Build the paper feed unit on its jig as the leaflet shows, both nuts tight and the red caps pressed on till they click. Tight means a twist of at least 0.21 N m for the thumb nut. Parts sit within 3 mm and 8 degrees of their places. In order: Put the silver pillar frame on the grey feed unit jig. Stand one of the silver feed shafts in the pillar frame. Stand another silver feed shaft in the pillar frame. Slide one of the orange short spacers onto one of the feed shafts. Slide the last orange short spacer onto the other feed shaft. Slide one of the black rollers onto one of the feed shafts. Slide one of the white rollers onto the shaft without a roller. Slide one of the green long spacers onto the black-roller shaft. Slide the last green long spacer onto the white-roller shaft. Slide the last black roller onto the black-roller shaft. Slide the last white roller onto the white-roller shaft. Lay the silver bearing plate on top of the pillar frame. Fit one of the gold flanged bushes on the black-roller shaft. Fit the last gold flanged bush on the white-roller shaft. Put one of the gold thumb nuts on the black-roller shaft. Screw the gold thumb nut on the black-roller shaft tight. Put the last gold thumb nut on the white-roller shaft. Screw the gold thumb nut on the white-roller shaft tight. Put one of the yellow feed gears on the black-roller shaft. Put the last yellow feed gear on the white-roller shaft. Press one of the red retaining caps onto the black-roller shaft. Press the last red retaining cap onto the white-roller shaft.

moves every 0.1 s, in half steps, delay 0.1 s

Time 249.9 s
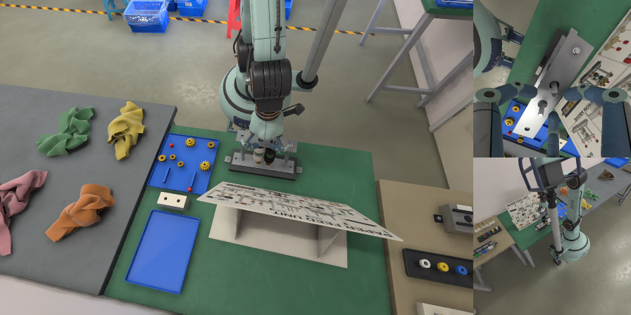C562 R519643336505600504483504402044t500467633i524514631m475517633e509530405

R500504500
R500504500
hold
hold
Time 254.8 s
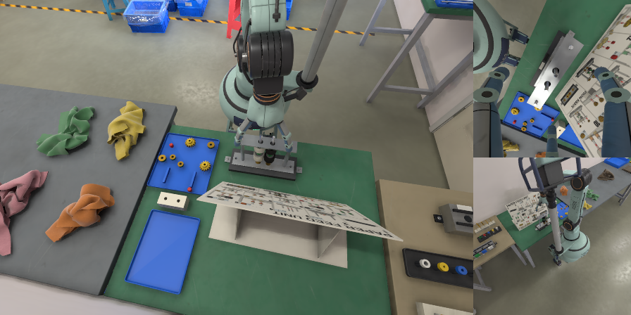C562 R516629336505600504484504401141t500421647i568539647m432539647e509530412

R413510514497480500500t500509499i492495499m508495499
R408520515497478500500t500506499i492495499m509495499
R409530514498476503500t500505500i491495500m509494500
R408540515498472503500t500506500i490494500m510494500
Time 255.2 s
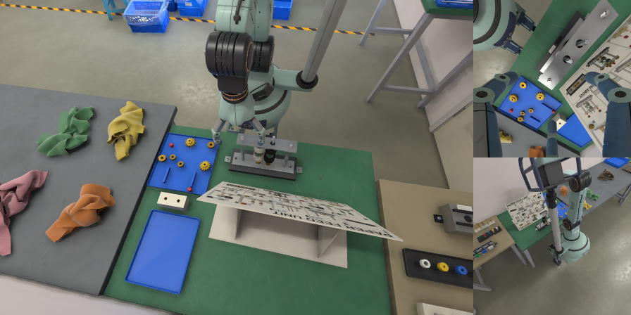C562 R497632339506600502499503400114t500434646i556532647m444532647e513530413

R407548517498470503500t500507500i490494500m511494500
R405552516498470503500t500508500i490494500m510494500
R408554515499470504500t500508500i490494500m510494500
R409556514498468506500t500508500i490494500m510494500
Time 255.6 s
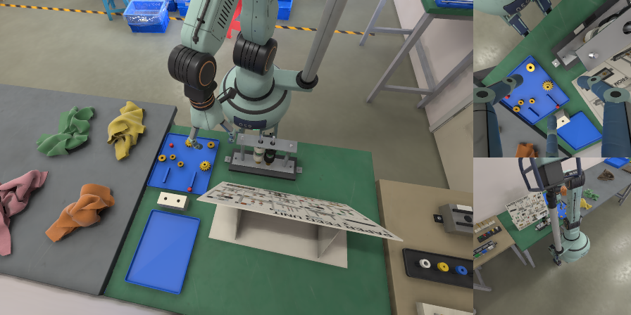C562 R477642342505600502521501402091t500442646i545526647m456525647e513530403

R410558512497468505500t500508500i490494500m510494500
R411556510498470503500t500508500i489494500m511494500
R415554505499472504500t500511500i489494500m511494500
R412554503499472504500t500512500i489494500m511494500
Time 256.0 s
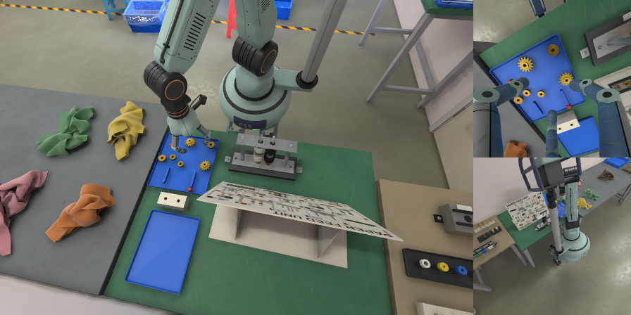C562 R458654345503600501543499410066t500452646i533519647m468518647e505533391

R413554501499474504500t500512500i489494500m511494500
R420552499498480503500t500512500i495497500m505497500
R436548496498484503500t500512500i495497500m505497500
R458540497499488504500t500512500m502499500
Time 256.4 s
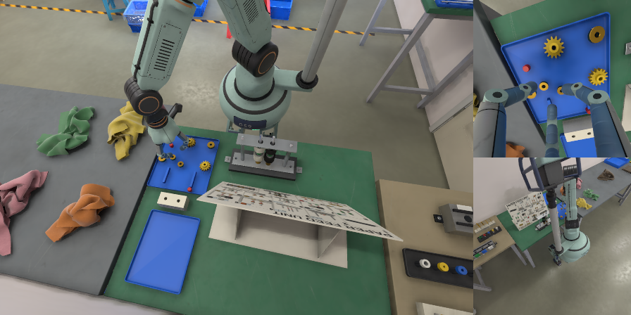C562 R440665345502600500558499418040t500467646i523513647m478513647e490539380

R481528499500494503500t500501499i495497498m505497498
R494514498t500501499i494497498m505497498
R498506499499498502500t500501500i498499499m502499499
R500504500t500505499i497498499m503499499
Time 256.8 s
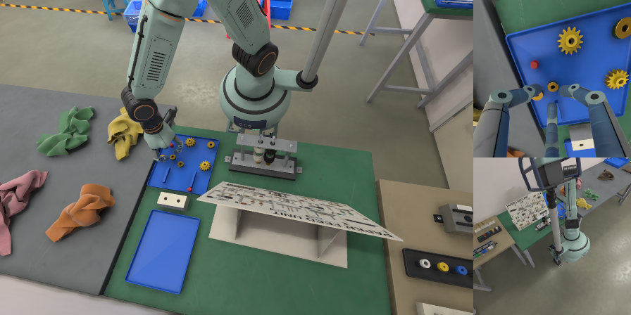C562 R436670345500600500561500421029t500472646i518510645m483510645e484542376

Rt500505500
hold
Rt500499501i501501501m498501501
Rt500499501i504502502m496502502
hold
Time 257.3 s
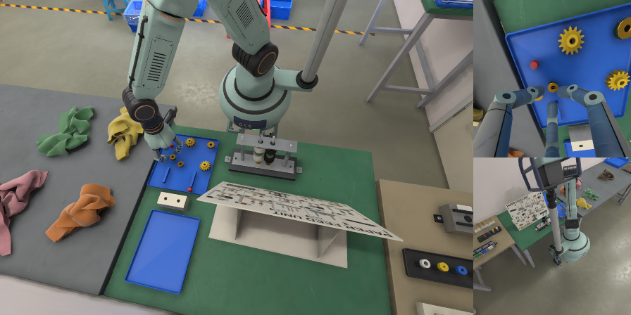C562 R436671345500600500562500421023t500478646i516509645m484510645e484543376

Ri503502501m497501501
hold
R501504498
R501518498
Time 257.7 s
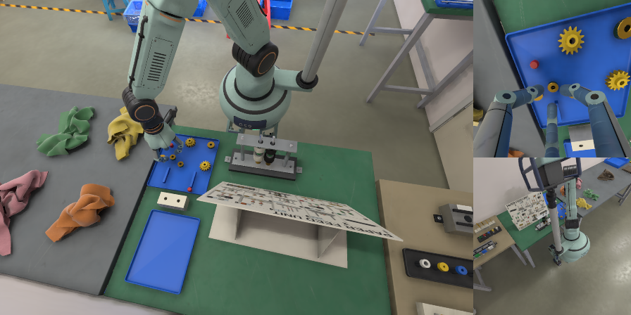C562 R436671345500600500562500421030t500476647i520511647m480511647e484543376

R504534498
R503536500
R502530501
R502518501
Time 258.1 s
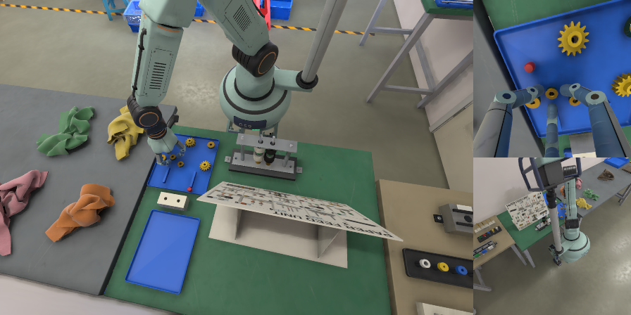C562 R437677345500600500562500421030t500477647i520512647m480511647e481545373

hold
hold
Rt500505500i495497500m505498500
hold
R498500499t500505500m505497500
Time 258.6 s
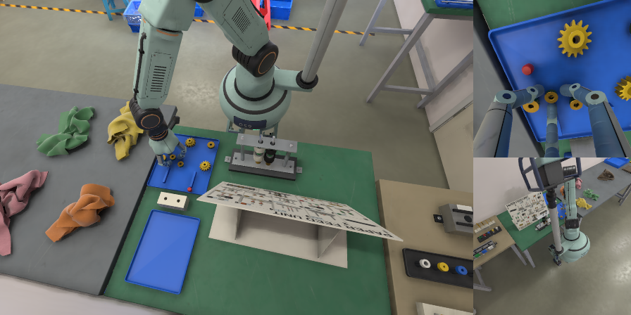C562 R437679345500600500562500421029t500477647i519511647m481511647e480546372

Rt500505500i495497500m505497500
Rt500505500i495497500m504497500
Rt500501499i498499499m501499499
Rt500504498i495497497m505497497
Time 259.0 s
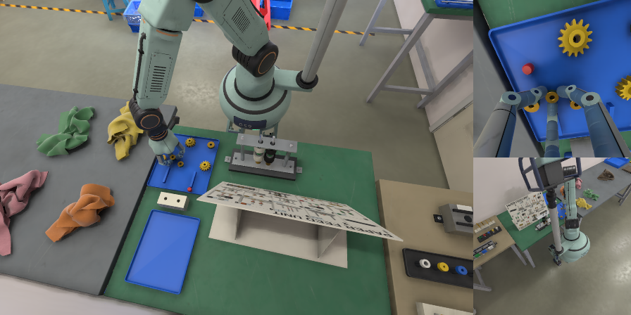C562 R437679344500600500562500421018t500483647i515509648m485509647e480546372

Rt500507496i491495494m509494494
Rt500507497
Ri492496496m508495496
Ri493496497
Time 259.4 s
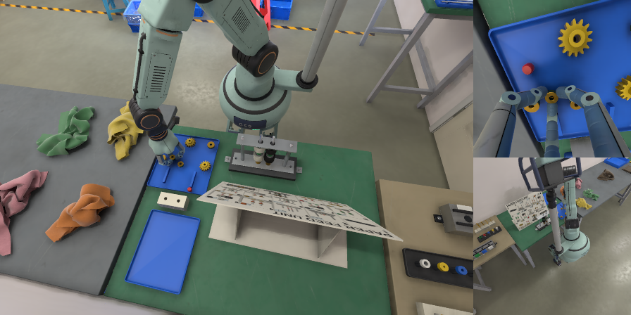C562 R437679344500600500562500421017t500483646i513508646m486508646e480546372

hold
hold
R500482500
R506464499
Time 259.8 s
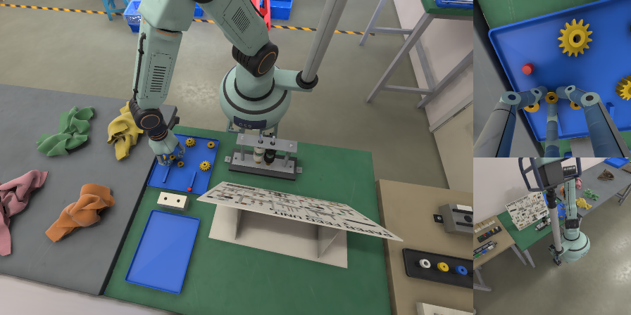C562 R437679344500600500562500421017t500483646i514508646m486508646e480546372

R523456495
R543454491500498500500
R559444490500496500500
R569432490501494498500
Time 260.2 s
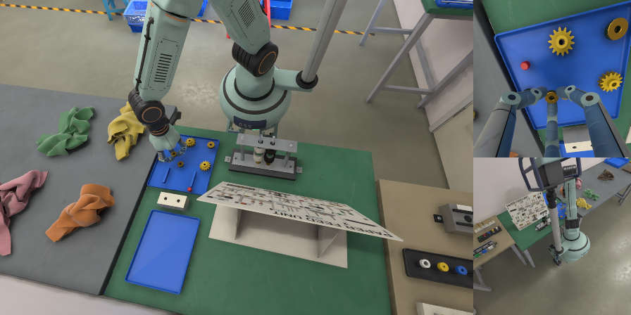C562 R441670343500600500562500422017t500483646i514508646m486508646e487541377

R572430492501494498500
R573430494501494498500
R577430496501492498500
R580432498500492497500
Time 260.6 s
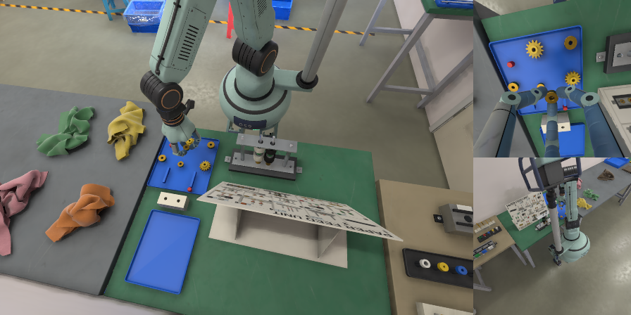C562 R457655342500600500565500424017t500483646i514508646m486508646e502534388

R583436501500492497500
R584438499501492498500
R590444495501492498500
R593448493500492497500
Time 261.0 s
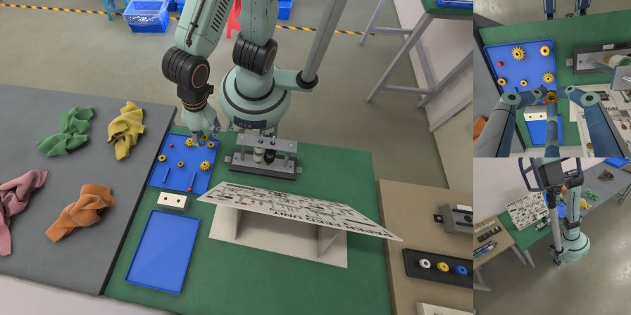C562 R475641341499600500570500428017t500483646i514508646m486508646e514530403

R596454490500494497500
R597458488501494498500
R599464485501492498500
R600468483500492497500
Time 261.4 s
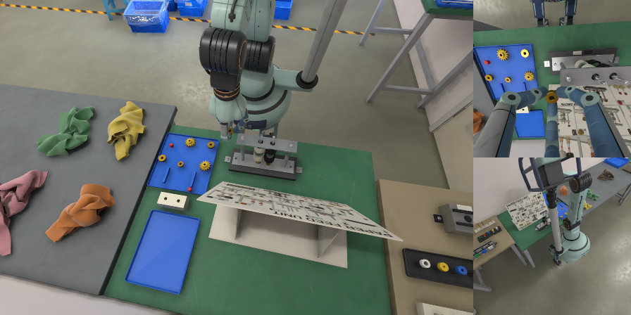C562 R495630340499600500573501432017t500483646i514508646m486508646e514530415

R593478483
R580488484500496497500
R555496488
R533502492
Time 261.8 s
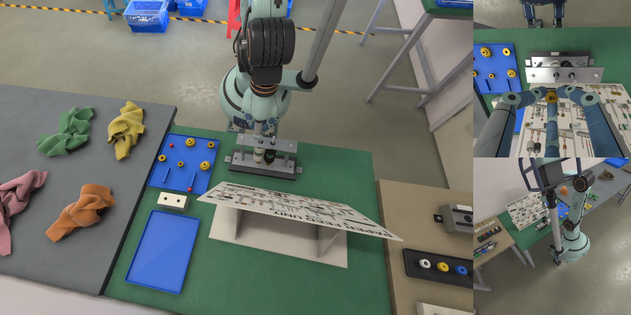C562 R515625336499600500576501435017t500483646i514508646m486508646e508530416

R515504493
R506504495
hold
hold
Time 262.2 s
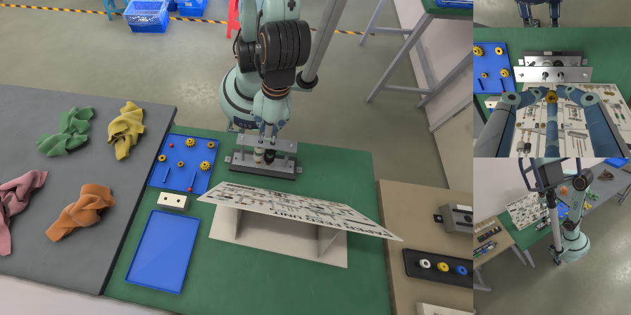C562 R519626335500600500576500435017t500483646i514508646m486508646e507530414

R500500500501500498500i494495497m507494497
hold
hold
R513502507
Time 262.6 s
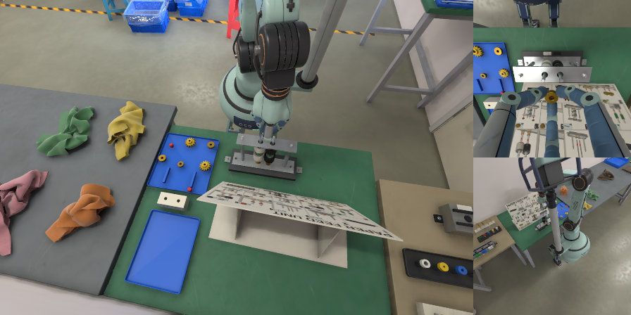C562 R519626335500600500576500435017t500483646i514507646m486508647e507530414

R523506512
R523510509
R517514507
R511516505
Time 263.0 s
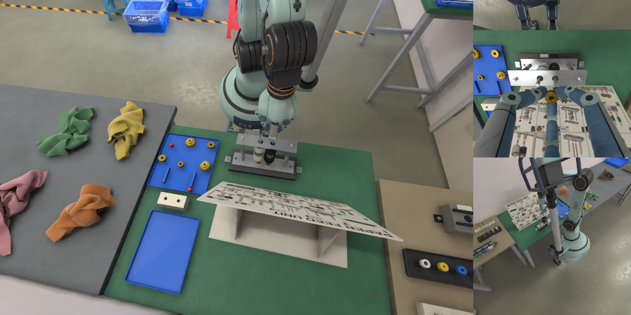C562 R523627336500600500576500435017t500483646i514507646m486508647e506530414

R506514502
R503514500
R500514497
R498518499
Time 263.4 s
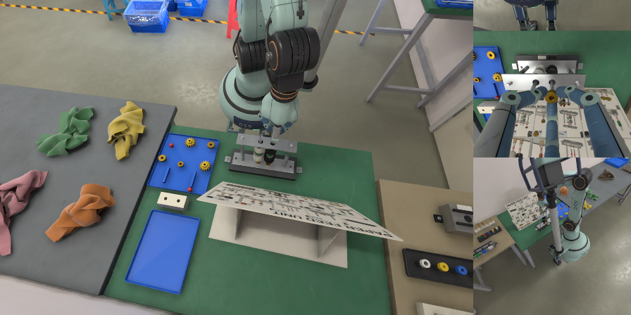C562 R525631337500600500576500435017t500483646i514507646m486508647e506530413

R498520503
R500522503i493497497m507494496
R500524500
R501526498
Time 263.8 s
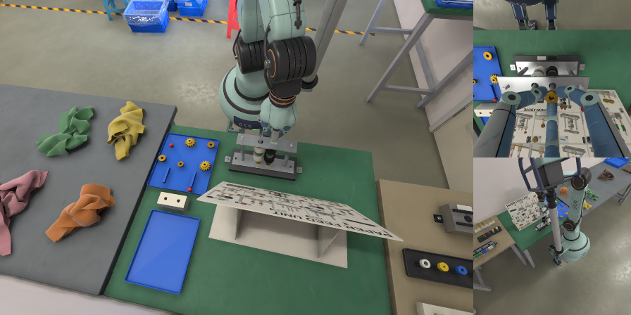C562 R524635337500600500576500435017t500483646i514507646m486508647e507530411

R498524499
R498520499
R499516502t500505498i496497498m506496497
R500508500t500502499i498499499m502498499
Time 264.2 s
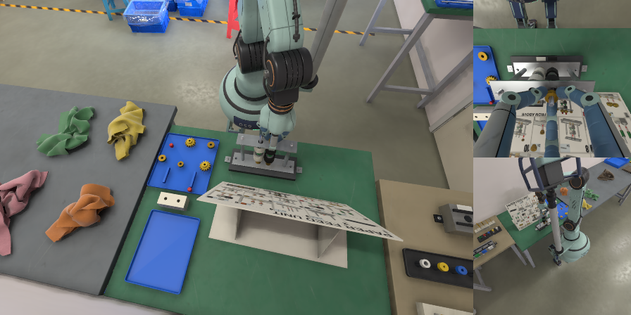C562 R524640337500600500576500435017t500483646i513508646m485508647e507530407

Rt500499500i501501500m499501500
Rt500497500i503502500m497502500
Rt500495500i504503500m495503500
Rt500494500i506503500m494503500
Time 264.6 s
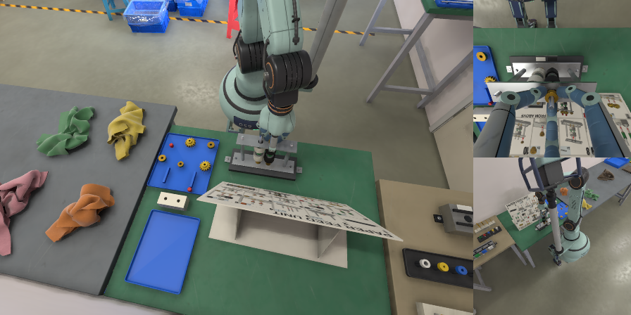C562 R524641337500600500576500435020t500481647i515509647m484509647e507530407

Rt500497500i504502500m495503500
hold
Rm500501500
Rm501500500
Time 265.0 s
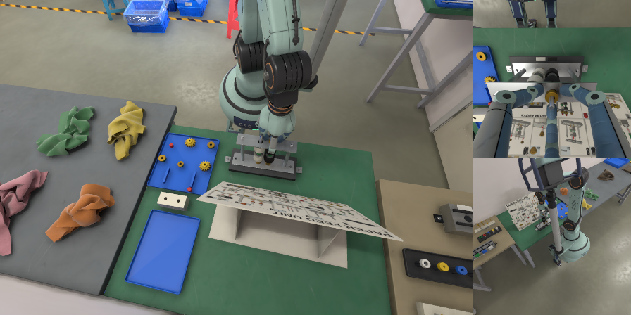C562 R524641337500600500576500435031t500477647i520512647m479512647e507530407

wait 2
R500496500
R500492500t500505500i496497500m504497500
hold
Rt500505500m504497500
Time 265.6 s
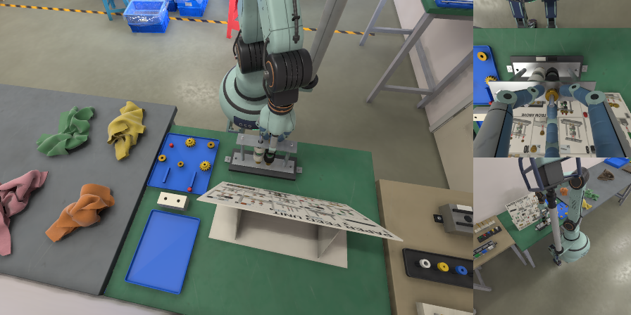C562 R524640337500600500576500435027t500479647i518511647m481511647e507530408

R503500500t500505500i495498500m505497500
Rt500505500i496498500m505498500
R500500500t500501500i495498500m505498500
Rt500503499i496498498m504498498
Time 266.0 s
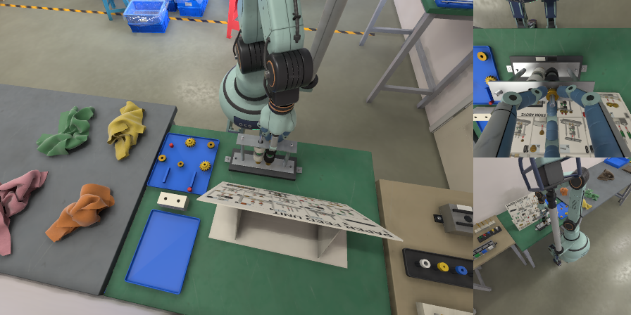C562 R525640337500600500576500435018t500483647i515509647m485509648e507530408

Rt500505497i494496496m506496496
hold
R497500500
hold
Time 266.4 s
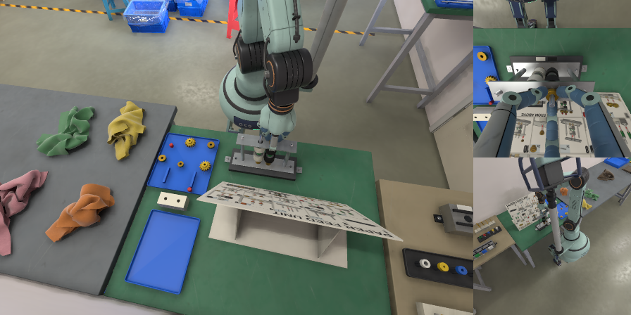C562 R524640337500600500576500435017t500483647i515508646m486508647e507530408

R498500499
R501500498
hold
R503502500
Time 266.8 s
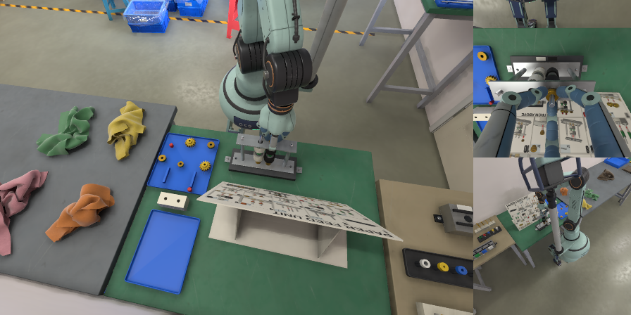C562 R524640337500600500576500435017t500483647i515508646m486508647e507530407

hold
R503502502
hold
hold
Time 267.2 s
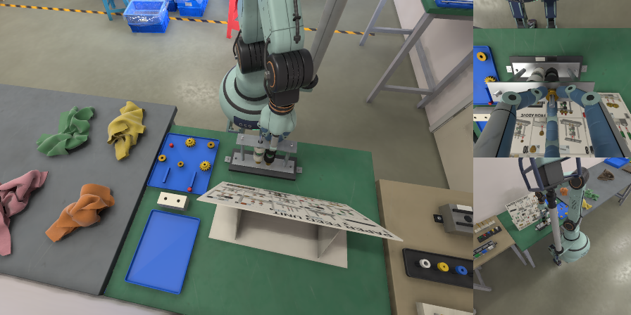C562 R525640337500600500576500435017t500483647i515508646m486508646e507530407

R499500502
hold
R499502502
R498502499i495498498m505496498
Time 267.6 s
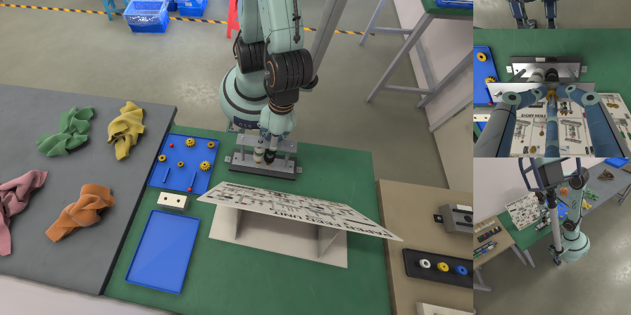C562 R525640337500600500576500435017t500483647i515508646m486508646e507530408

hold
R501500498
R502502501
Rt500503499i496498499m504497498
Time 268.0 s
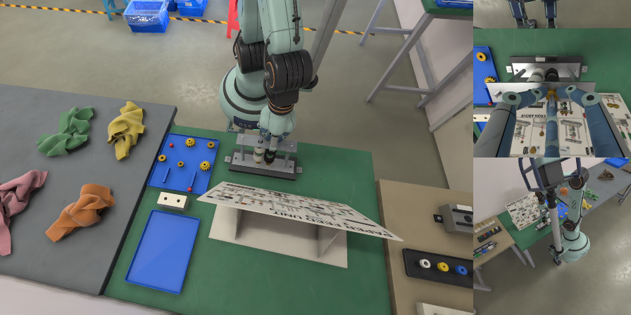C562 R525641337500600500576500435017t500483646i514509646m485508647e507530407

R500502500t500501499i499499499m501499499
Rt500499500i501500500m499501500
Rt500497500i503502500m497502500
Rt500495500i504503500m495503500
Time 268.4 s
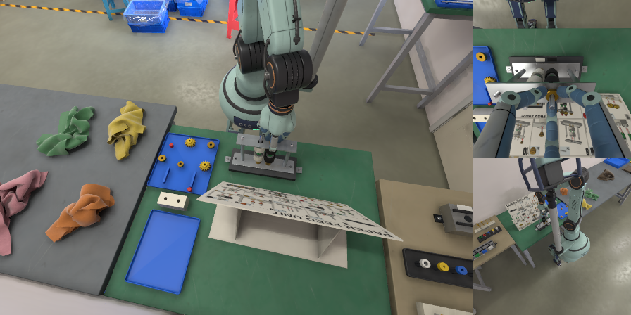C562 R525641337500600500576500435019t500482647i515509647m485509647e507530407

Rt500494500i505503500m494503500
Rt500495500m495503500
Rt500496500i502501500
Rm500501500
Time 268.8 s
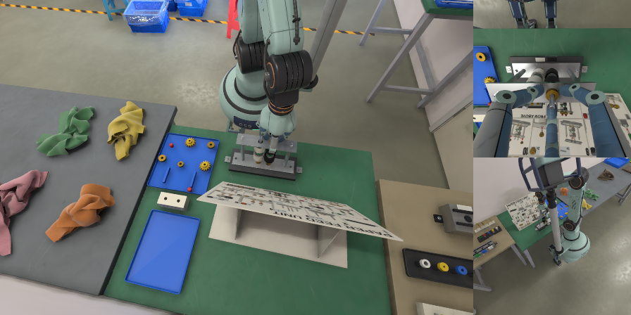C562 R525641337500600500576500435030t500477646i519511646m480511646e507530407

Rt500499500
Rt500504499i496497498m505497498
Rt500505499i495497498m506496498
Rm505497498
R500496500t500503499i497498499
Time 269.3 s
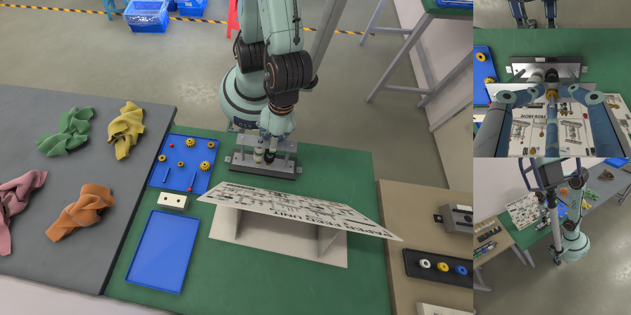C562 R525641337500600500576500435024t500479646i516509645m483510645e507530407

R500476500t500498501i504502502m496502502
R500456500
R496452502
R489456505
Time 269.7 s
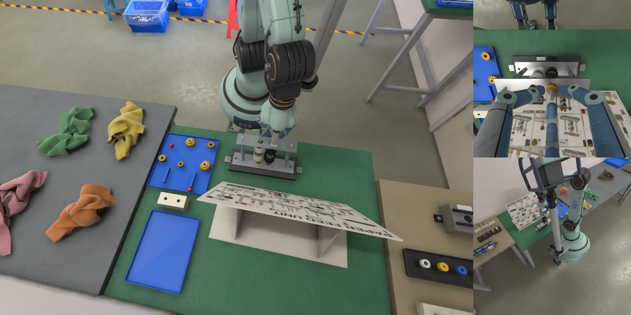C562 R525635337500600500576500435027t500478646i518511646m481511646e507530410

R463466510
R433478514
R411494517
R400506519
